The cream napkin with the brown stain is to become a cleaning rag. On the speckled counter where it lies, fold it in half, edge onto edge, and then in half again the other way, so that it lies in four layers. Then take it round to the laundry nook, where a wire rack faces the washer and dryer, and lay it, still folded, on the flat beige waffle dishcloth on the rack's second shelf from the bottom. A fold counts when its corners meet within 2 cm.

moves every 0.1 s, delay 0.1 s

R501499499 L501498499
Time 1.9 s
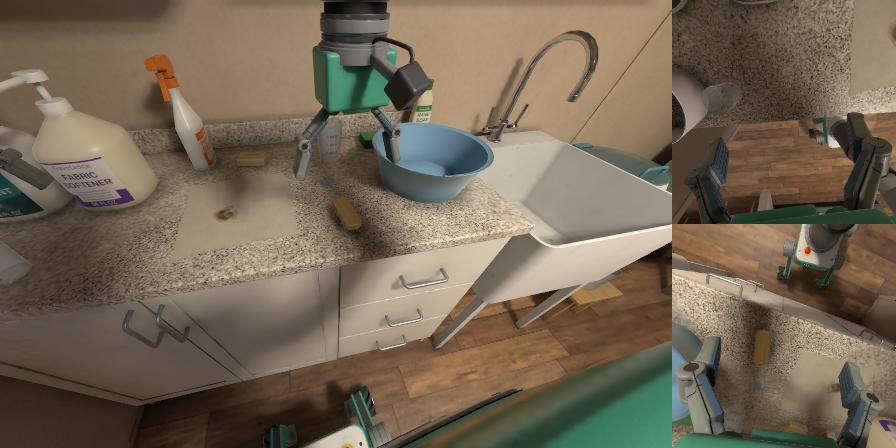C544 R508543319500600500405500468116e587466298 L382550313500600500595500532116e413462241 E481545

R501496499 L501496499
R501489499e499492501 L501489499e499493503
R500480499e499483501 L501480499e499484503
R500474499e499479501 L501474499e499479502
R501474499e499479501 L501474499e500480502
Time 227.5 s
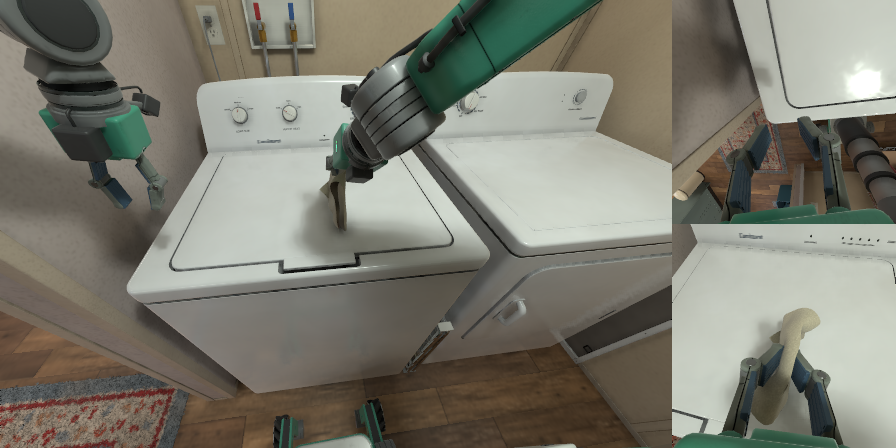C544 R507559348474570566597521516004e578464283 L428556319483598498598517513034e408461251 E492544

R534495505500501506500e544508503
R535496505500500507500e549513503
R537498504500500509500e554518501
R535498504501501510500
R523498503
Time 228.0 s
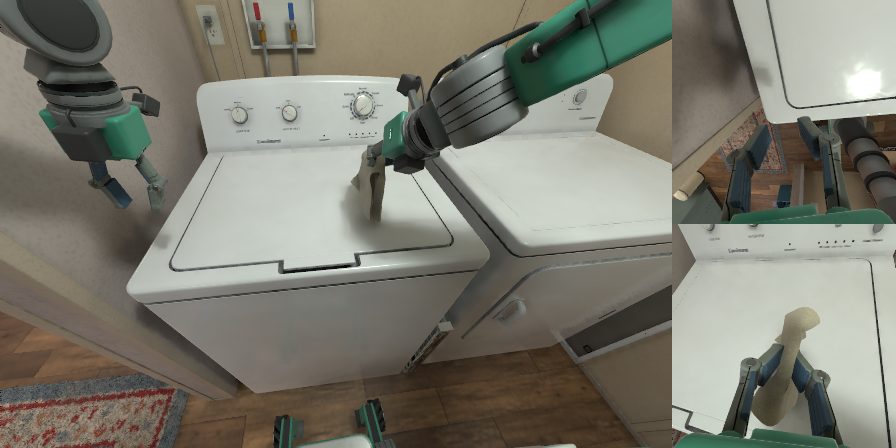C544 R526557351466567566593533515004e604469283 L428556319483598498598517513034e408461251 E492544

hold
R499498499500500500500
hold
hold
hold
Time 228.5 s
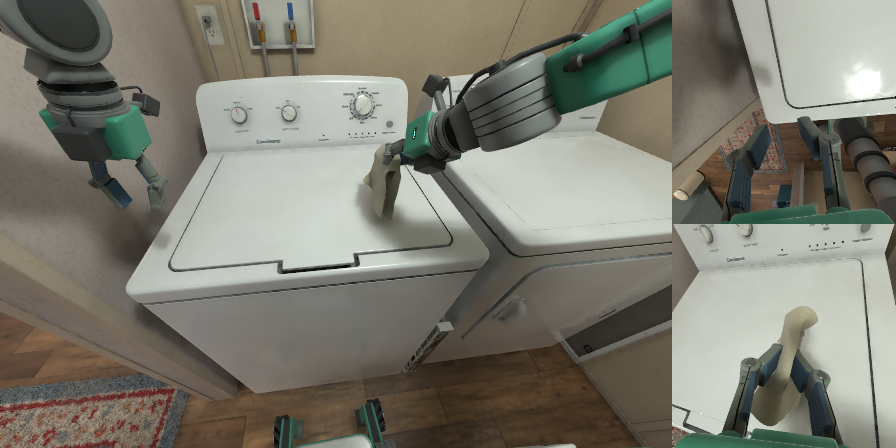C544 R531557352463564567591538514004e612473282 L428556319482598498598518513034e408461251 E492544

hold
hold
R499498499
hold
R499498499
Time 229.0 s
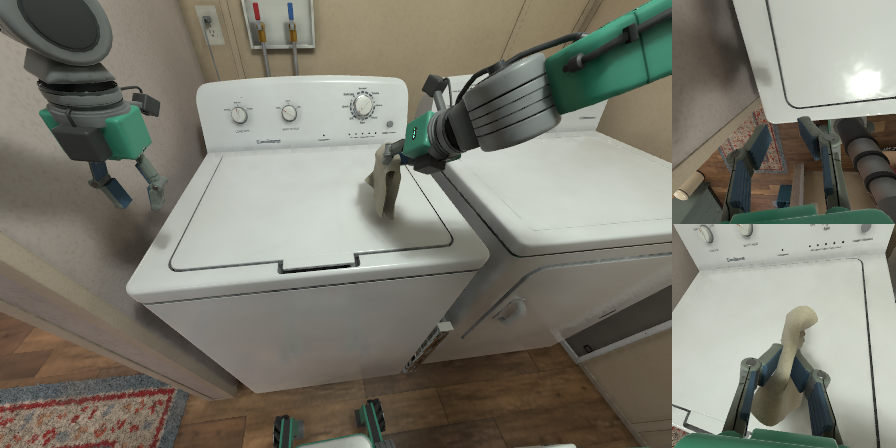C544 R531557352463564567591538514004e612473282 L428556319483598498598518513034e408461251 E492544

hold
hold
hold
hold
hold
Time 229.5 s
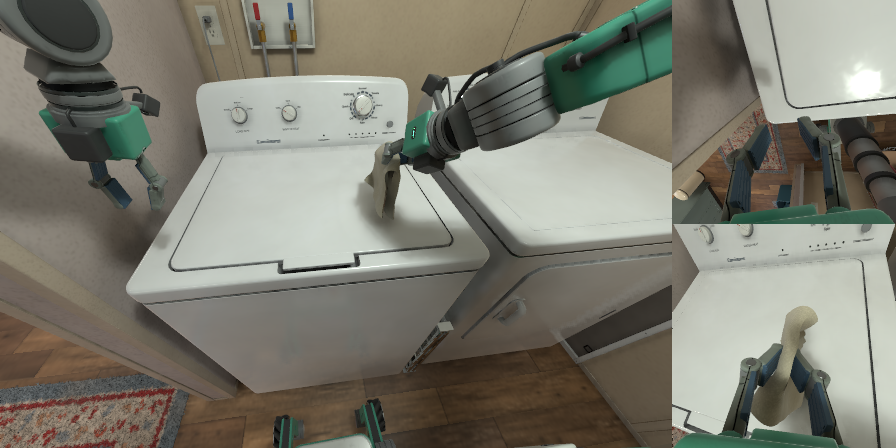C544 R531556352463564567591538514004e612473282 L428556319483598498598518513034e408461251 E492544

hold
hold
hold
R492506497501501502500
R485513496502501503500
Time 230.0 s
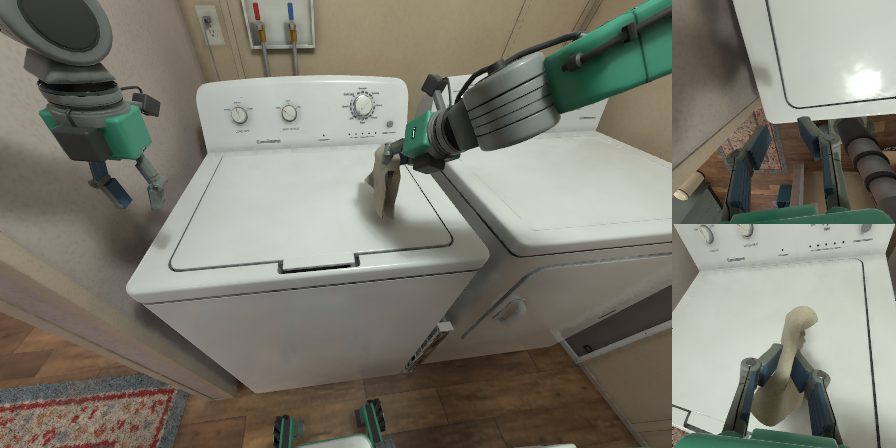C544 R531556352463564567591538514004e612473282 L428556319483598498598518513034e408461251 E492544

R480515496502501503500
R478514496
R474513494501500500500
R471511493502500498500
R470511494501500496500
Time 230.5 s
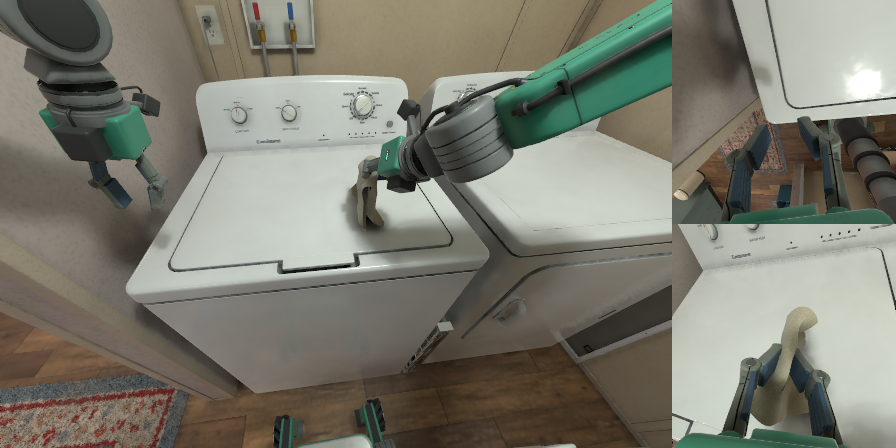C544 R520565350462562569591540514004e606480294 L428556319482598498598518513034e408461251 E492544

R470512494501499494500
R471513494501499492500
R473512494502500490500
R475512494502500487500e446497501
R477513495503500485500e444498497
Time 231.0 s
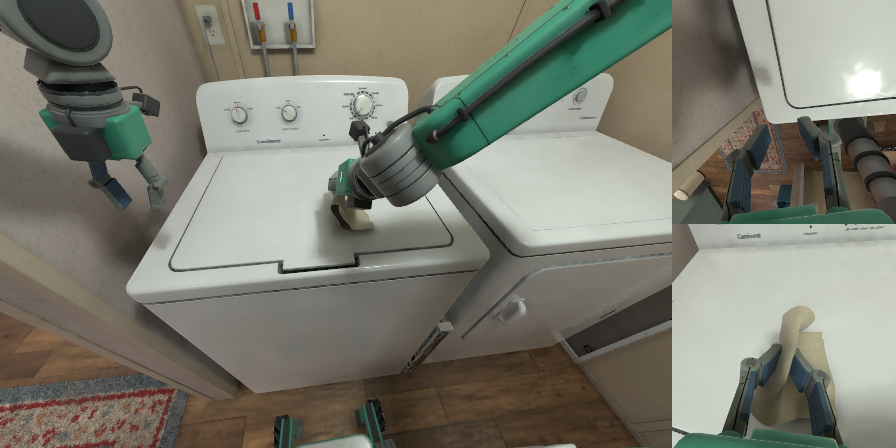C544 R504572348470565570595528515004e581479300 L428556319482598498598518513034e408461251 E492544

R479513495503500484500e443500493
R481513496503500483500e446503491
R484512496503500483500e450505490
R487511496503500483500e455508491
R489509496503500484500e462510493
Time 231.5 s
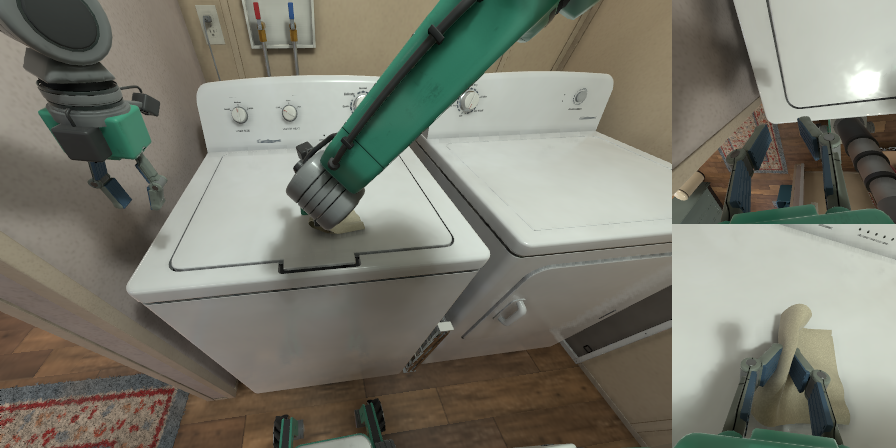C544 R493580346490567574599497516004e553479296 L428556319483598498598518513034e408461251 E492544

R491507497502500486500e473514500
R494505498502500488500e484517507
R496505498502500489500e490517510
Re494512507
R500499499501500498500
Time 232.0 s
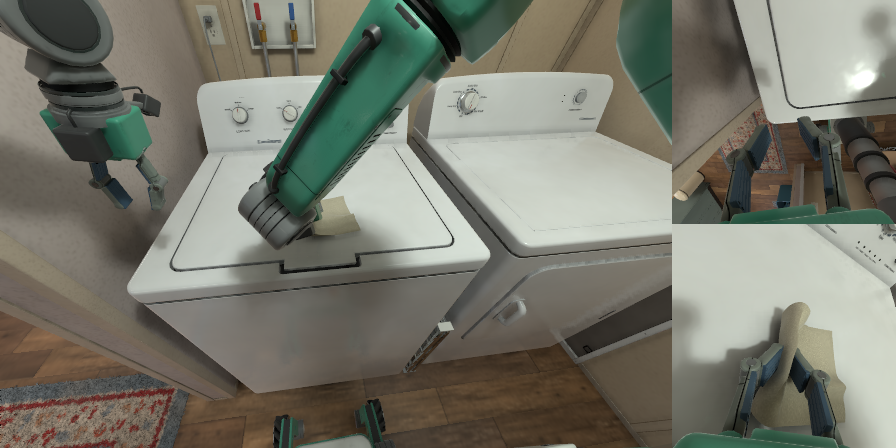C544 R488585345507564576595471515004e540486296 L428556319483598498598518513034e409461251 E492544

R501498499
hold
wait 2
R502499499
hold
R502499500
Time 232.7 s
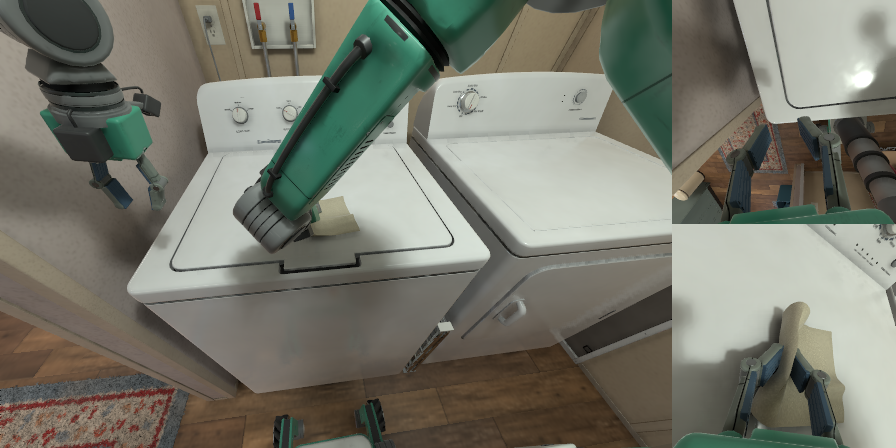C544 R488585345509564577594469515004e539486297 L428556319483598498598518513034e409461251 E492544

hold
hold
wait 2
R502497499500500501500
R504493499499500506500
R506487500498500512500
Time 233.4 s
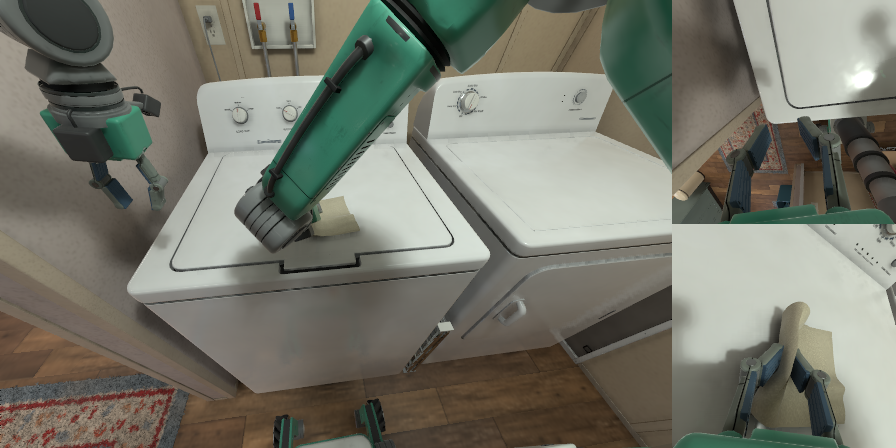C544 R489585345508564577594470515004e540486297 L428556319483598498598517513034e409461251 E492544

R508483500497500514500
R510482500497500515500e536491507
R511481501498500515500e539493507
R513479502498500515500e541493505
R515477501498500515500e543493503
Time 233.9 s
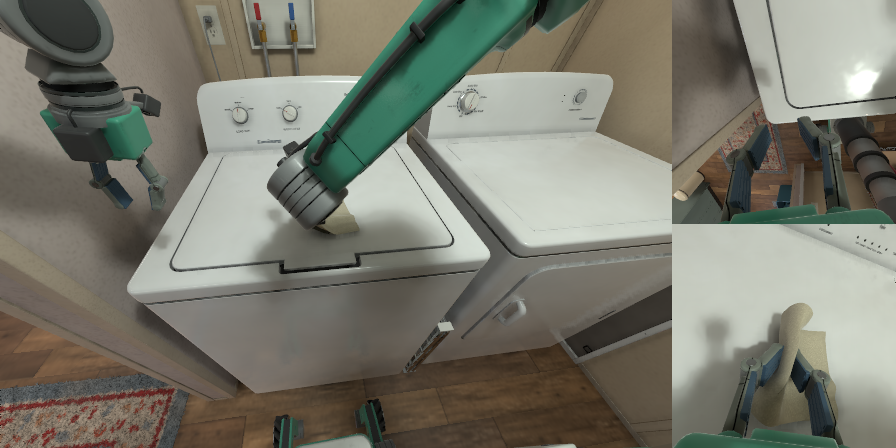C544 R493577346492567574599495516004e557480299 L428556319483598498598517513034e409461251 E492544

R515477501498500514500e542495502
R509485500498500509500
hold
R500499499
hold
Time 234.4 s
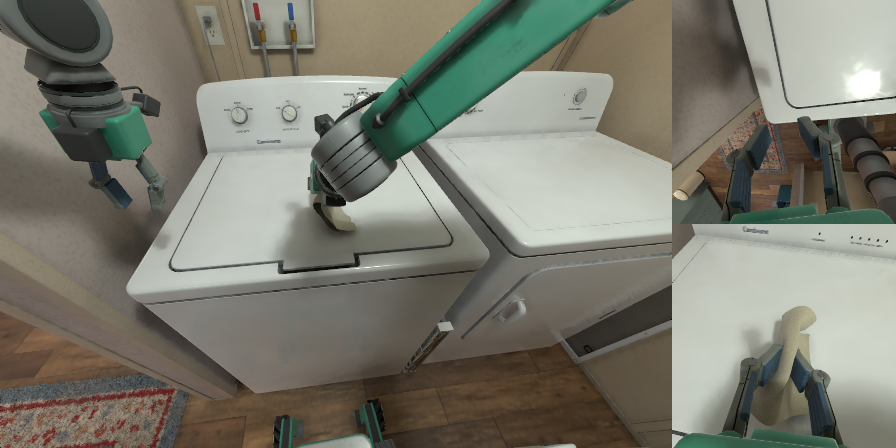C544 R497569347479567572598515515004e573478299 L428556319483598498598518513034e408461251 E492544

R501499499
hold
Re504507506
Re512516514
Re517523519
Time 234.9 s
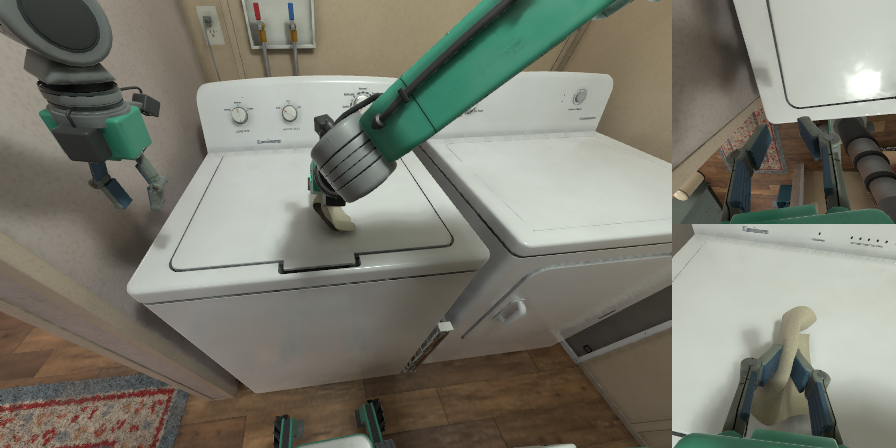C544 R497569347479567572598514515004e574478300 L428556319483598498598517513034e408461251 E492544

Re518526520
R500497500501500499500e514524518
R494486499502500493500e496506505
R487474497503500487500e475486490
R481472495503500483500e462480484
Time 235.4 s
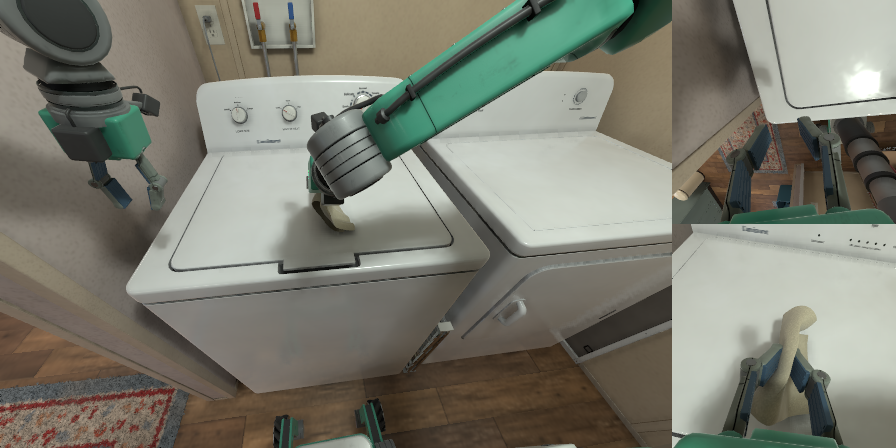C544 R496567347482567572598510516004e579488307 L428556319483598498598518513034e408461251 E492544

R479479494503500481500e457486486
R479489495503500481500e454495488
R478497496503500482500e452501489
R477502496503500482500e451506490
R477503495504500483500e453510491
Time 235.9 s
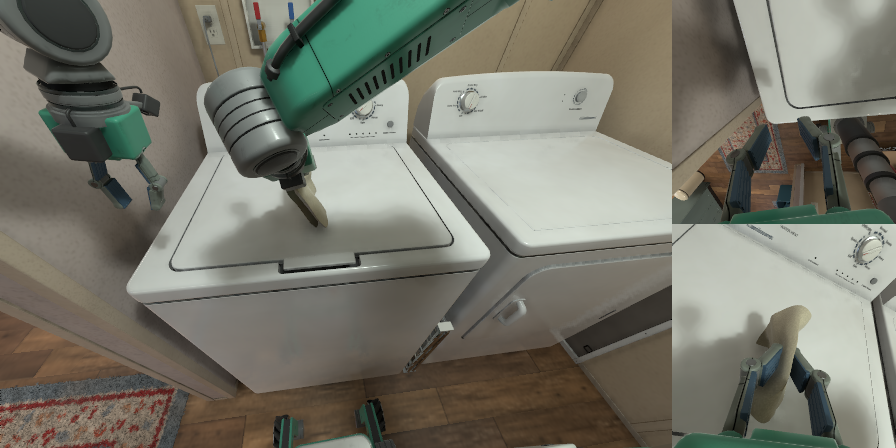C544 R485559345505565576596476515004e557481300 L428556319483598498598518513034e408461251 E492544

R486502496503500489500
R496500498
hold
hold
hold
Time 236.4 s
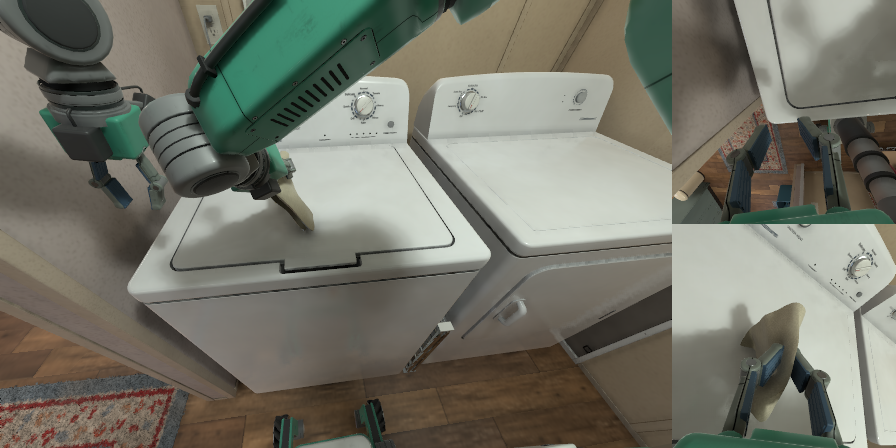C544 R479560344515561578590459514004e544484297 L428556319483598498598517513034e409461251 E492544

hold
hold
hold
hold
hold
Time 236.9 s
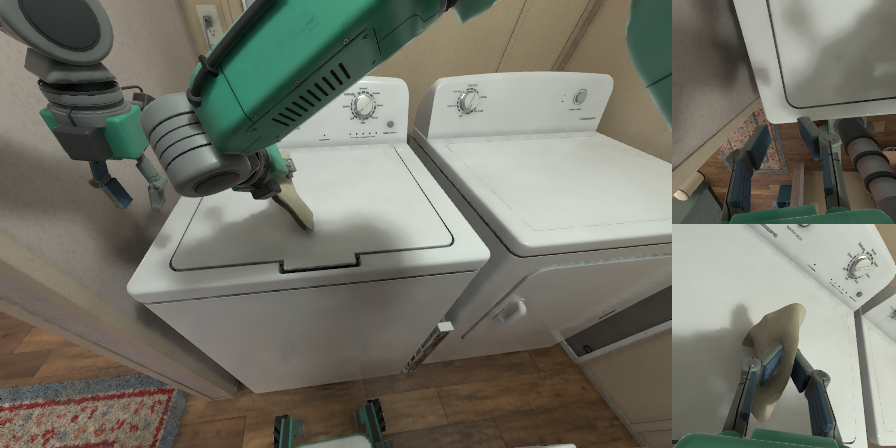C544 R479560344515561578590460514004e544484297 L428556319483598498598518513034e409461251 E492544

hold
hold
hold
hold
hold
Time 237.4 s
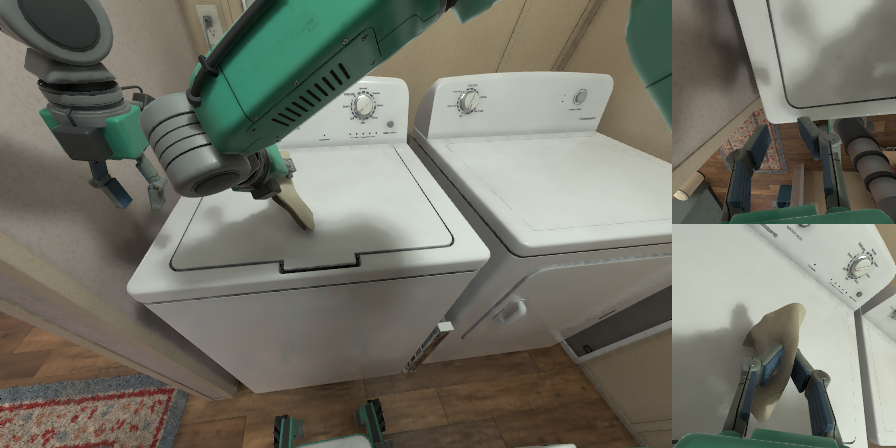C544 R479560344515561578590460514004e544484297 L428556319483598498598517513034e409461251 E492544

R512505500
R522511502500500501500
R526512504499500502500
R526512503499500503500e520503511
R526513503499500504500
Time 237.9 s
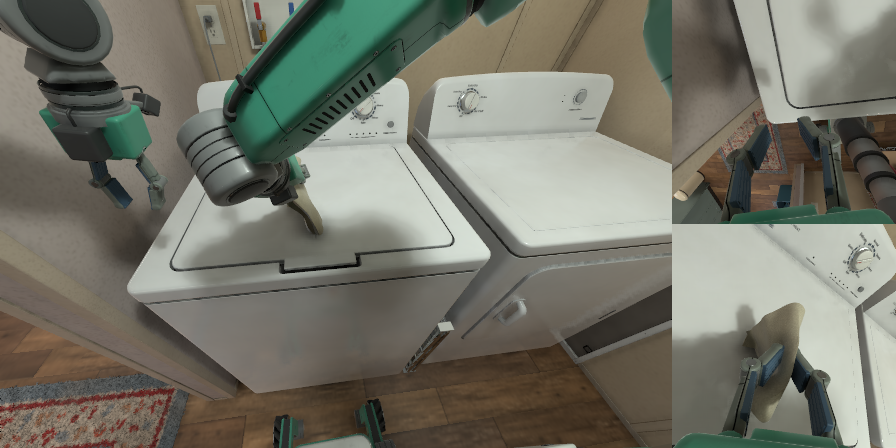C544 R486564345514562577591461515004e549483298 L428556319483598498598517513034e409461251 E492544

R526514503499500505500
R526513503499501507500
R526513503498501510500e531506512
R526513503498500513500e538509514
R525513503498500515500
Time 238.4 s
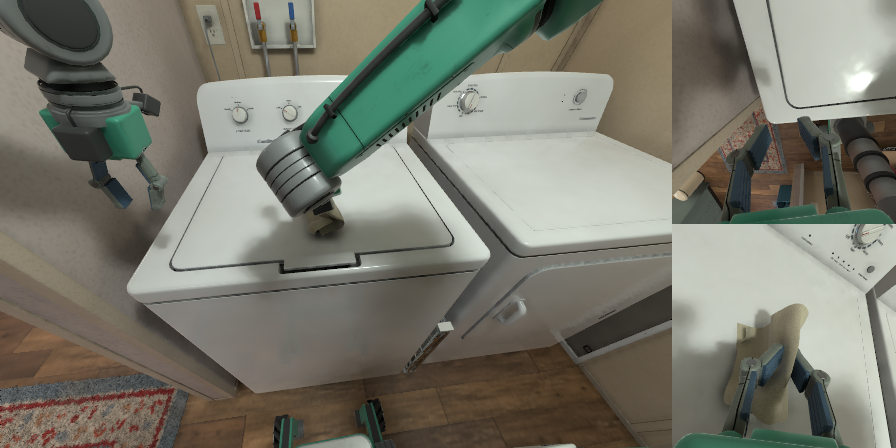C544 R499572347507565576595473515004e562484304 L428556319483598498598517513034e409461251 E492544

R523513503497500516500
R520514502497500517500
R518513502497500517500
R516511501497500517500e543524510
R513509500498500516500
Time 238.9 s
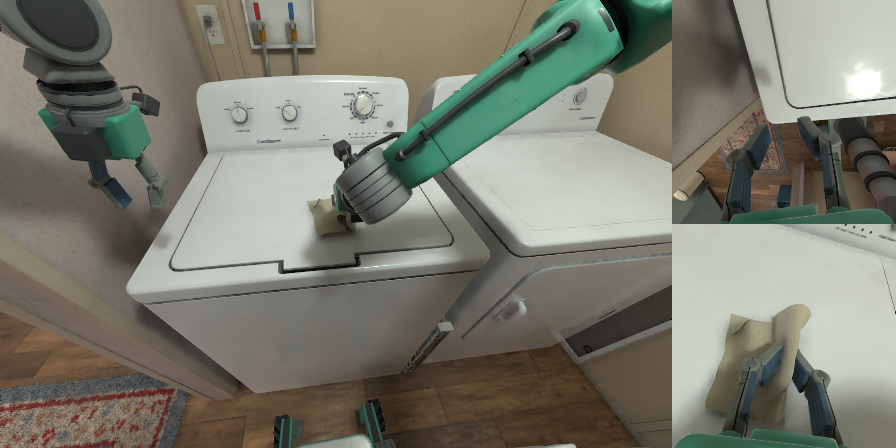C544 R510580349487567573599503515004e584491309 L428556319483598498598517513034e408461251 E492544

R511508500498500514500
R509506501498500513500
R507505500499500511500
R504503500499500507500
hold
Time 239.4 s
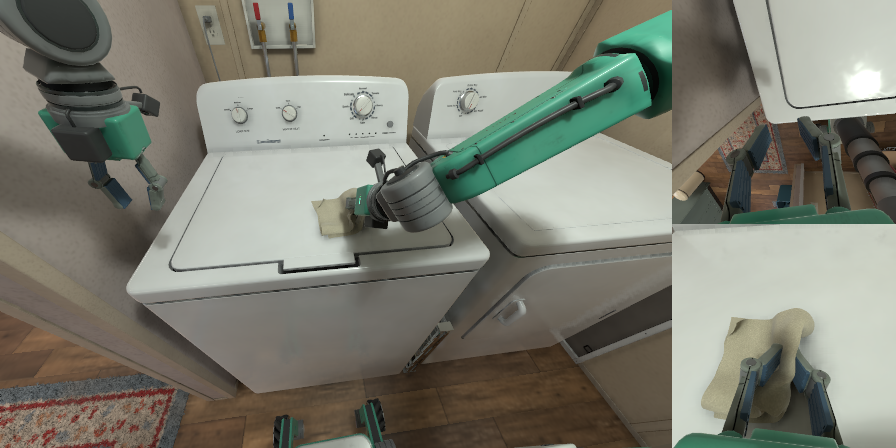C544 R515584350469564570594529515004e602502312 L428556319483598498598517513034e408461251 E492544

hold
R500501499
L504499501500500499480
L520501511501502496500e501507515
L537503521501505494500e506512526
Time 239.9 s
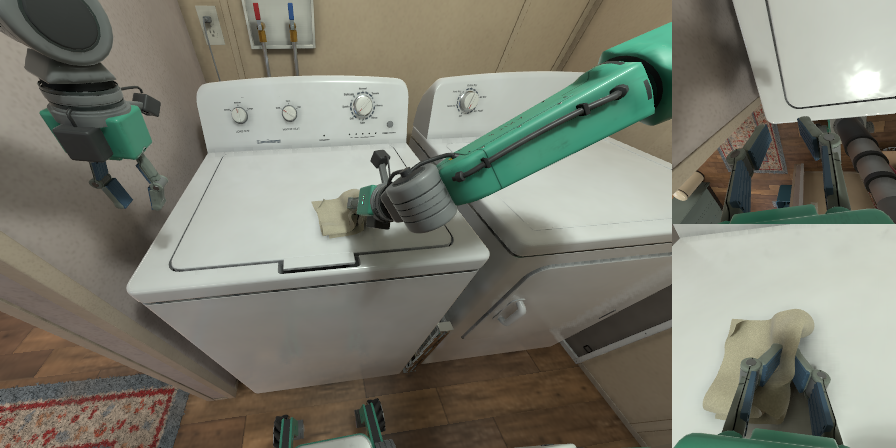C544 R516584350468564570594532514004e604503312 L429556319483599498598517513034e408461252 E492544

L545504526501507492500
L545503526501507492500
L543503524501508492500
L541503522501508492500
L537503521501509493500
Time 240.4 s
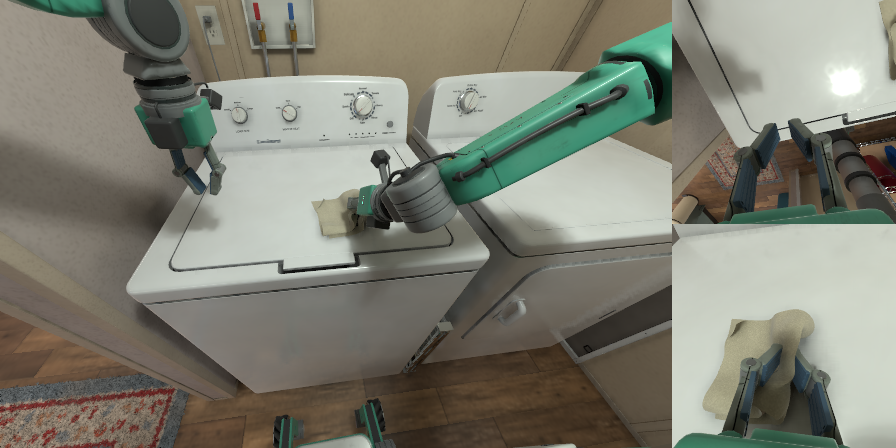C544 R516584350468564570594532514004e604503312 L450558332496600500600504501014e414468265 E492544

L534503519501510494500
L530503515501510495500e508517521
L526503511501510497500e507515518
L523503509501511498500
L520503508501512498500
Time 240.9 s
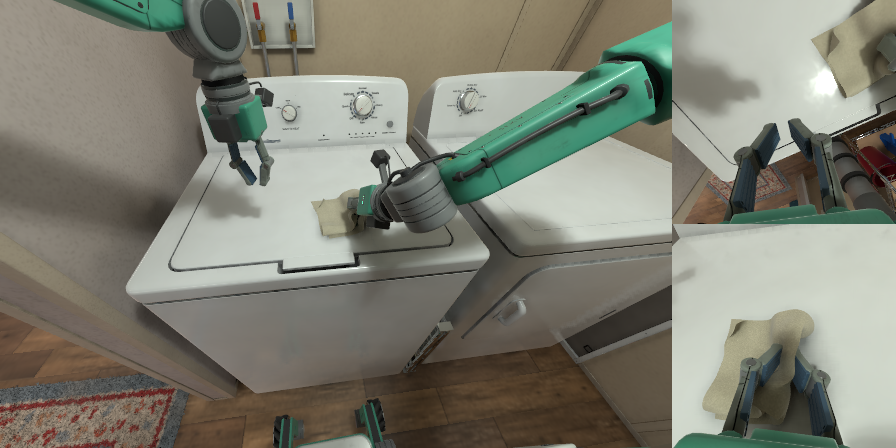C544 R516584350467564570594532514004e604503311 L468560341505600500599495484014e419475276 E492544

L519503506501513499500
L517503506502514499500
L516502506502516499500
L515502505501517499500
L515502505502518499500
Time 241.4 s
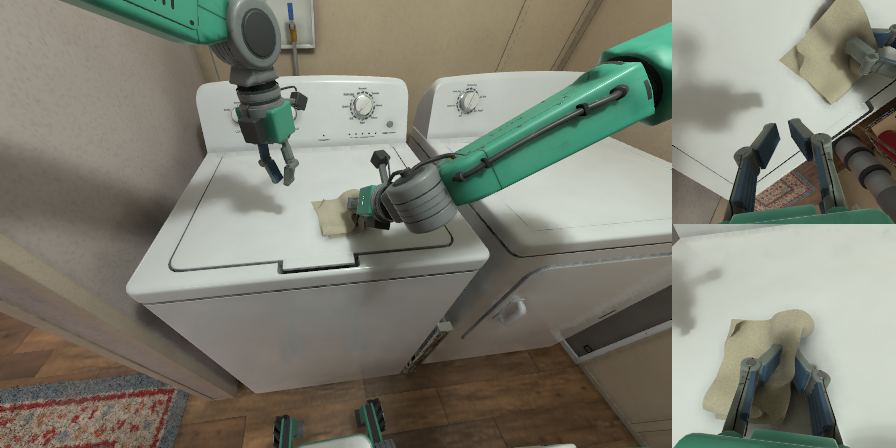C544 R516584350467564570594532514004e604503311 L478563345507600500591494459014e424481282 E492544

L514502504502519499500
L513502503502519499500
L511502504502519500500
L511502503502519500500
L510503503503519499500e501514510
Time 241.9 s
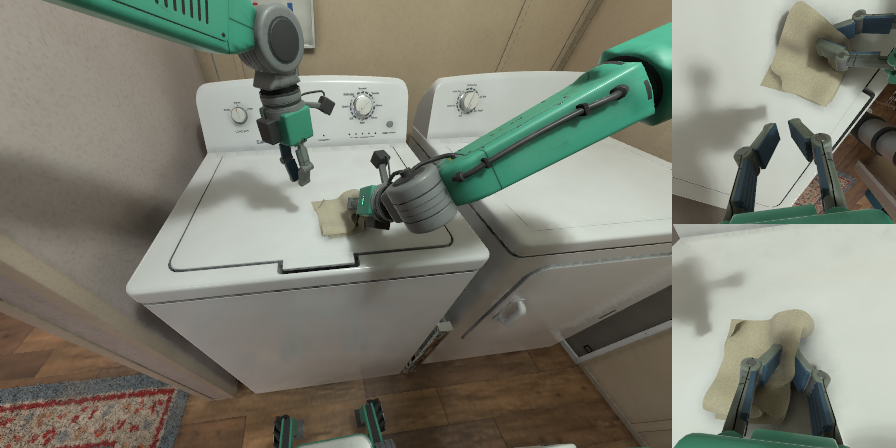C544 R516584349467564570594532514004e604503311 L486564348508600500570494429014e427486287 E492544

L510503503503519499500
L508502503502518500500
L508502502502517500500
L507503501502517499500
L506503502501516499500
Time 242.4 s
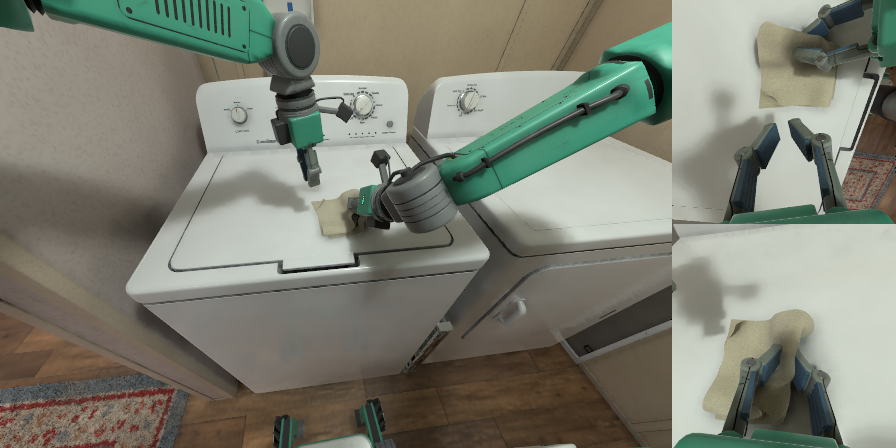C544 R516584349467564570594532514004e604503311 L491566350509600501542497409014e429491290 E492544

L505503502501516499500
L506503501502517499500
L506502501502517498500
L505503501501518498500
L504503502501518498500
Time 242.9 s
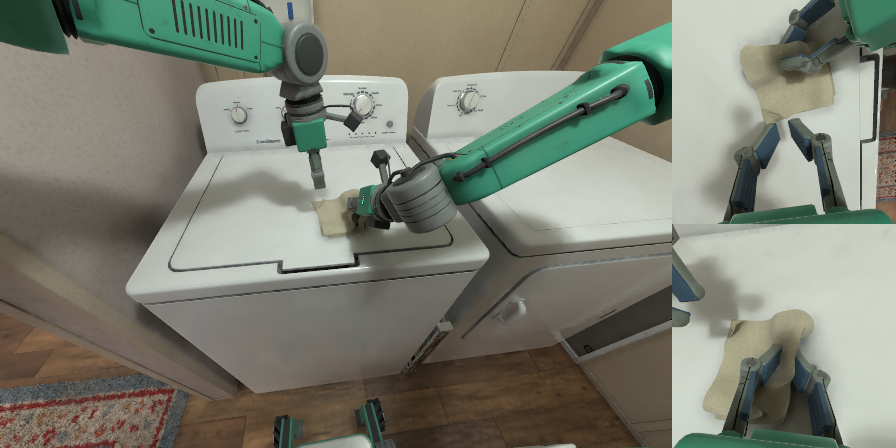C544 R516584349467564570594532514004e604503311 L495569352512599500511499401014e430496293 E492544

L505503502502518497500e498515508
L505504501502517497500e498516508
L504504501501516497500
L504504501501515498500
L503504500501514498500
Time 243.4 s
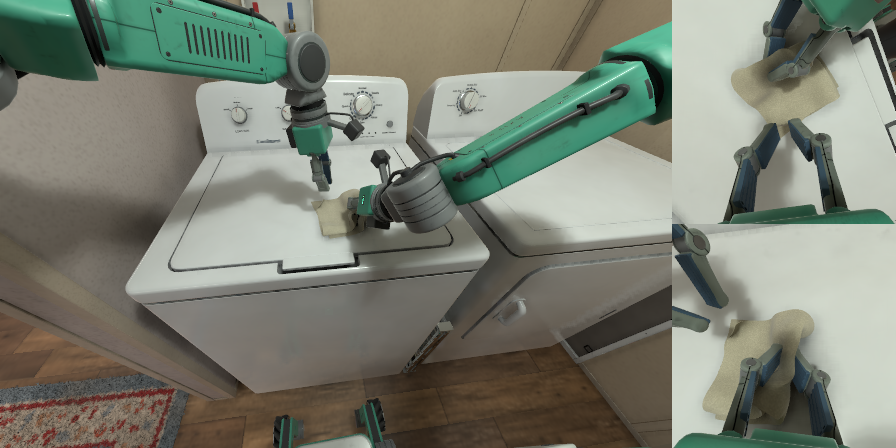C544 R516584349467564570594532514004e604503311 L498571353516599498478502402014e429502296 E492544

L503504500501513498500
L502505500501511498500
L502505500500509498500
L502505500500506498500
L501507499500504499500
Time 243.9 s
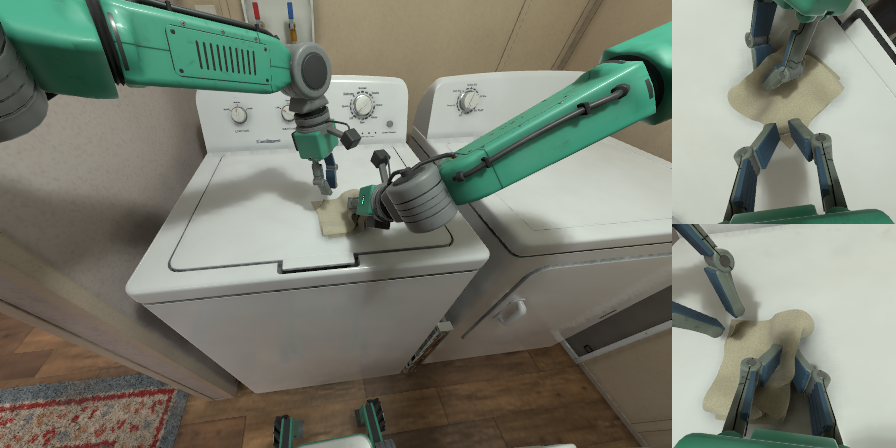C544 R516584349467564570594532514004e604503311 L500574354519598495456504410014e429507298 E492544

L500510499
L500512499
L500515499
L500516499
L500514499
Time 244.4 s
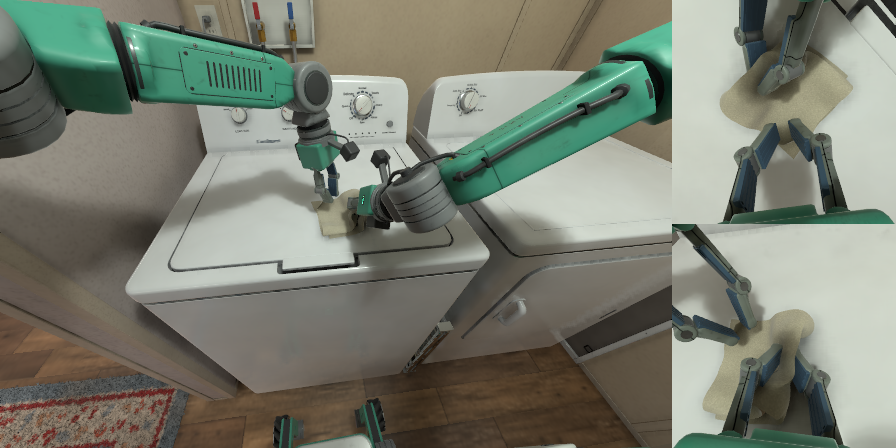C544 R516584349467564570594532514004e604503311 L501581354519598494453504412014e430510299 E492544

L500509499
L498505500
L495502501
L492500503
L491499503
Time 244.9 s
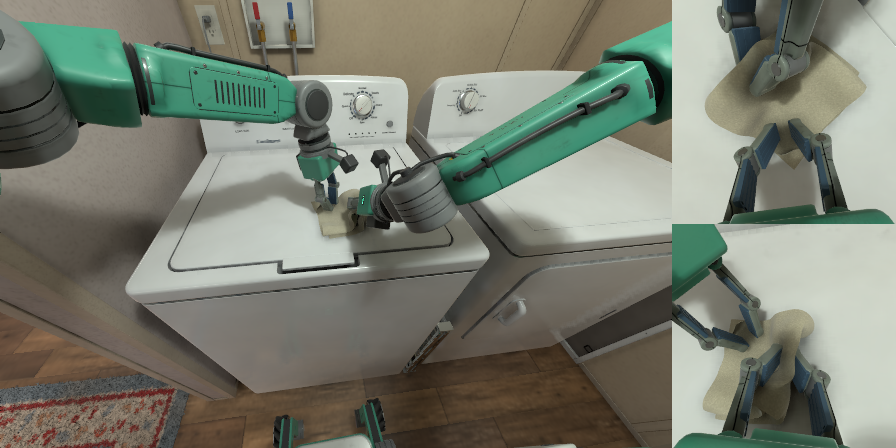C544 R516584349467564570594532514004e604503311 L500586354519598494453504412014e430513300 E492544

L490499504
L490499504e495508502
L491500504
L493500503
L495500501
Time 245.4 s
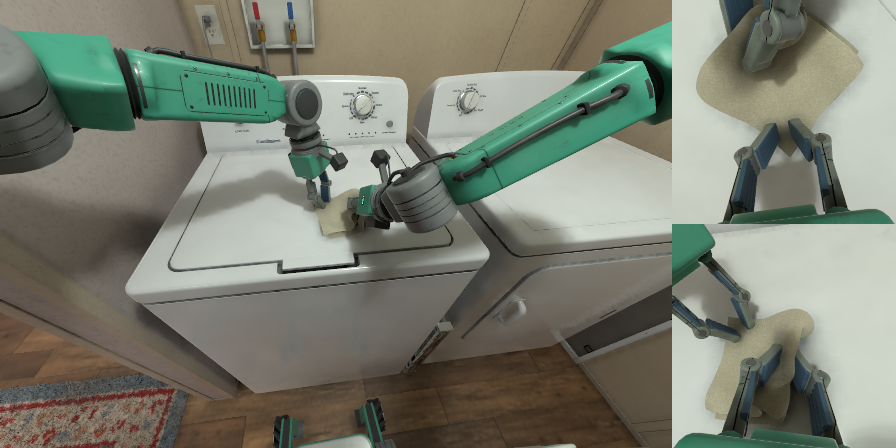C544 R516584349467564570594532514004e604503311 L496586357519598494453504412014e427514300 E492544

L497500500
L497501500
L498502500
hold
L498501499
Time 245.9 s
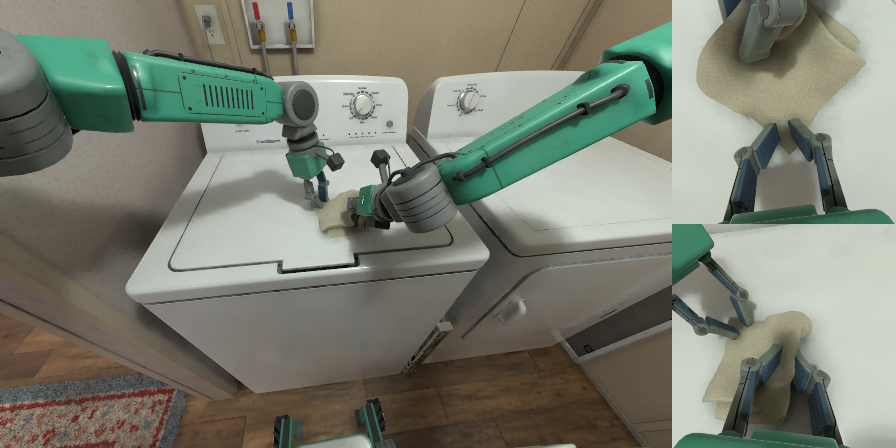C544 R515584349467563570594532514004e604503311 L495587358519598495453504412014e426515301 E492544

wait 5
L498500499
L498498499
L499496499
L498493499
L496487500
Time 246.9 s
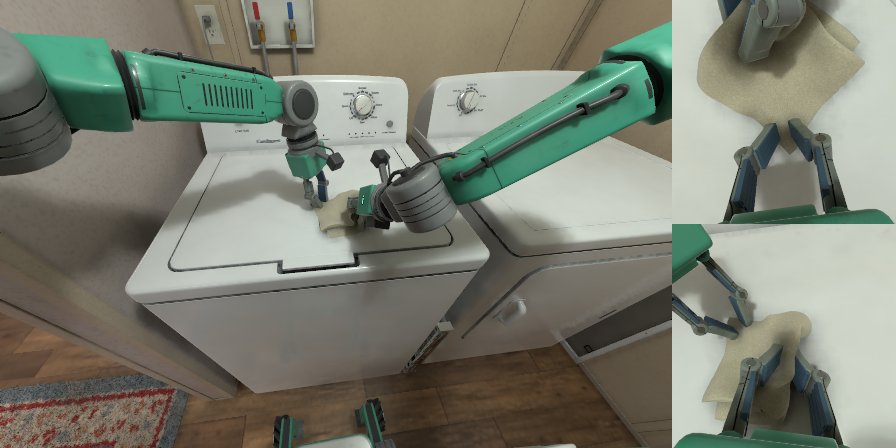C544 R515584349467564570594532514004e604503311 L494587358519598494453504412014e426515300 E492544

L493482501
L489476502
L487474503
L492482501
L497493499
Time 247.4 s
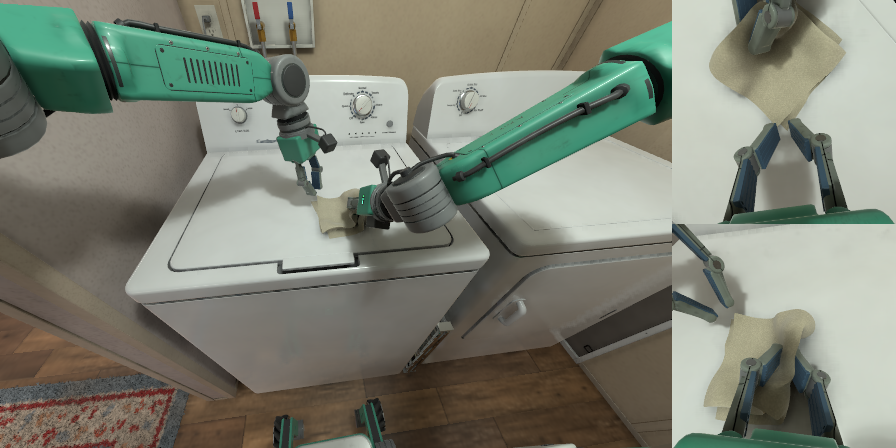C544 R515584349467564570594532514004e604503311 L490577359519598495454504412014e424510299 E492544

hold
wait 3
L498499499
hold
hold
hold
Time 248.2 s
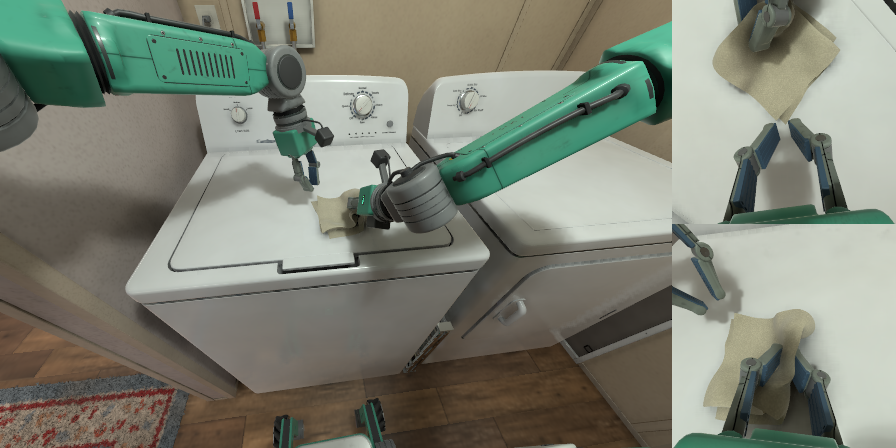C544 R516584349467564570594532514004e604503311 L490576359519598495453504412014e424509298 E492544

L500499498500492502533
L500499497500484504500
L501499497500482505500
L502498497500482505500e509496499
L501499497500482504500
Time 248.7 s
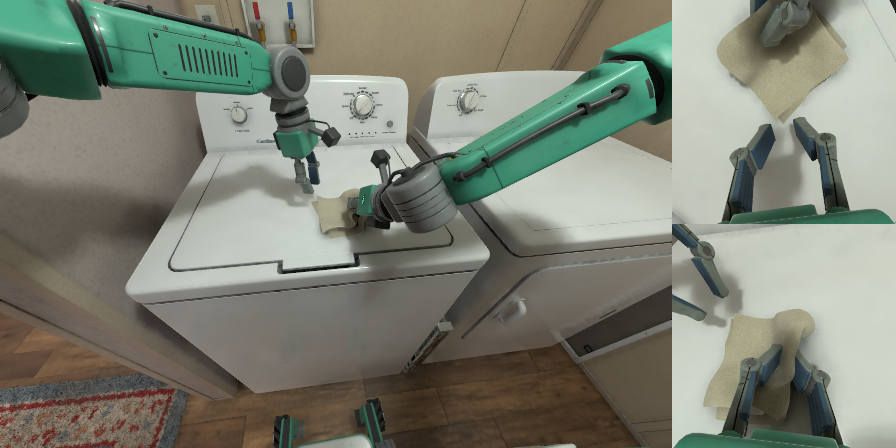C544 R516584349467564570594532514004e604503311 L490576359515599497470502405037e426506298 E492544

L501499497499482504500
L501499497499482504500
L502500498500482504500
L502500498500483504500
L502500497499483503500
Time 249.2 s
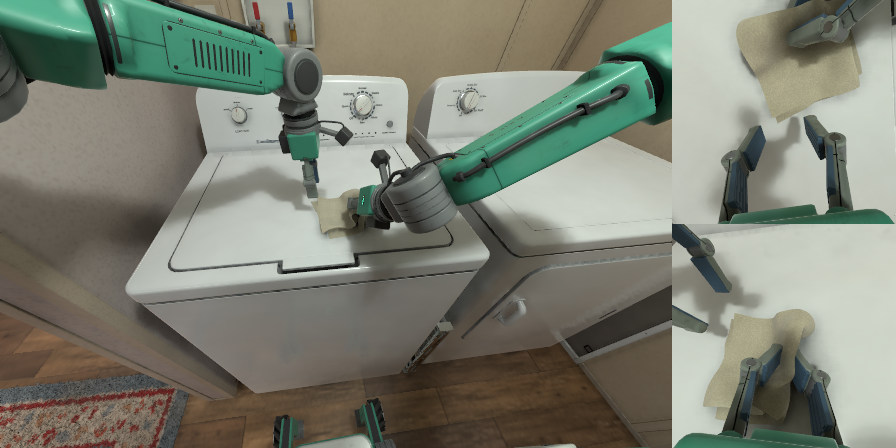C544 R516584349467564570594532514004e604503311 L491576358508600500504500400047e431503296 E492544

L502499497499483503500
L502500498500483503500
L503500498500483502500
L503500498500484502500
L502500498500484502500e509503501
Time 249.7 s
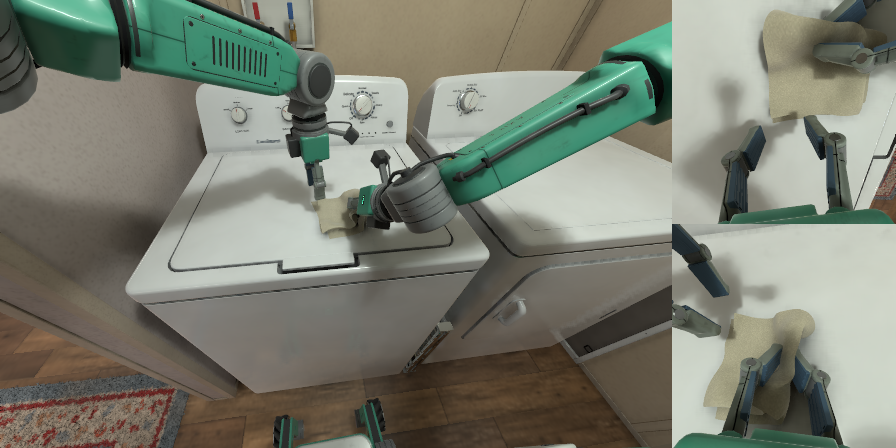C544 R516584349467564570594532514004e604503311 L493577357502600501536500407047e437500295 E492544

L502500498500484501500
L503501497500484501500
L503501497500484500500
L504502498500483500500
L504503498500482500500
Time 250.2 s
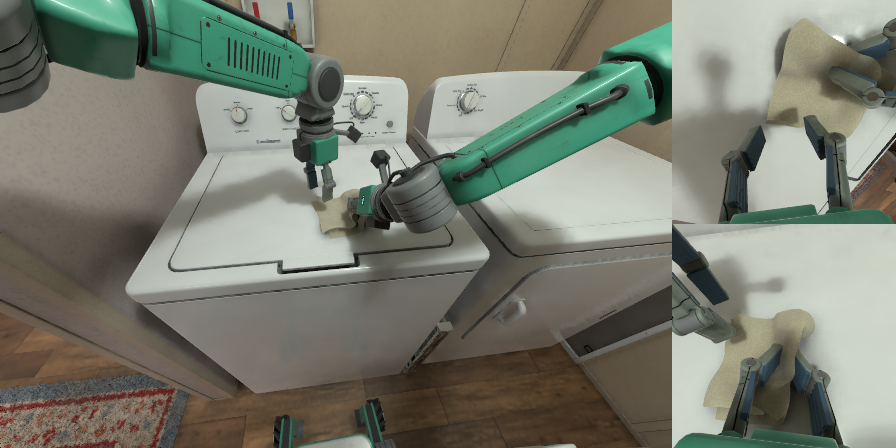C544 R516584349467564570594532514004e603503311 L495578356499600501563501422047e441500294 E492544

L505505498500481500500
L505506498500482500500
L504508498500486500500
L502508499500490500500
L499508499
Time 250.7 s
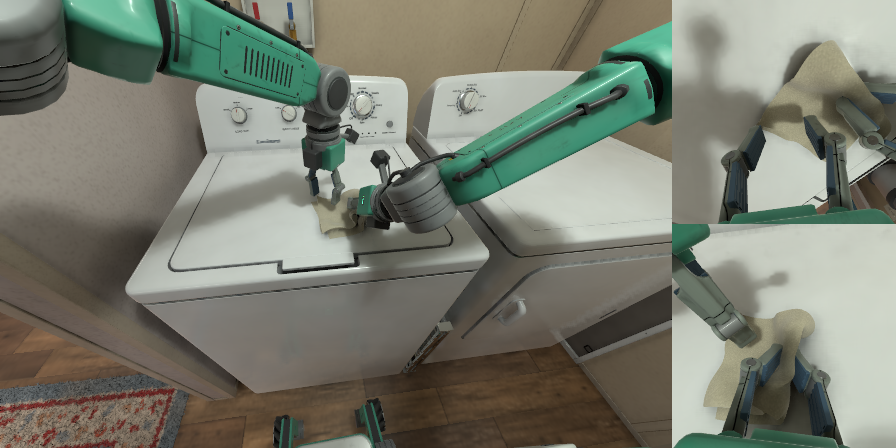C544 R515584349467564570594532514004e603503311 L497582356499600500584501446047e446500294 E492544

L497508499e497508504
L496507500e496509504
L496506500
L497505499
L498504499
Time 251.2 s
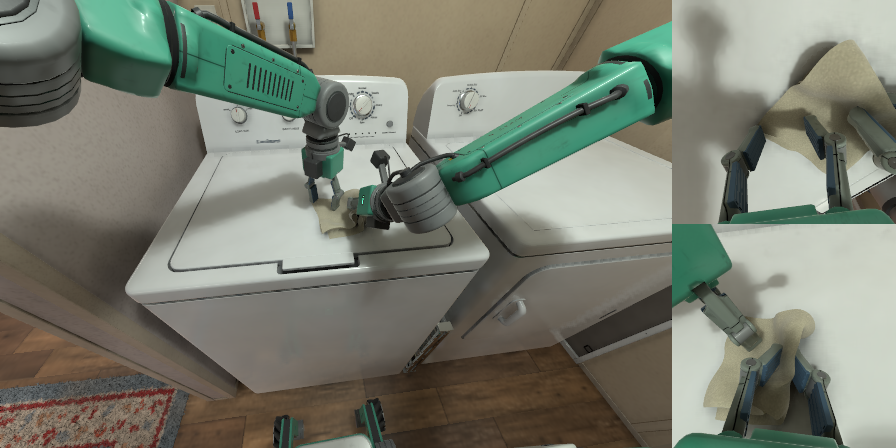C544 R515584349467564570594532514004e603503311 L497586356499600500586501450047e445503295 E492544

L498502499
L498503499
hold
hold
hold
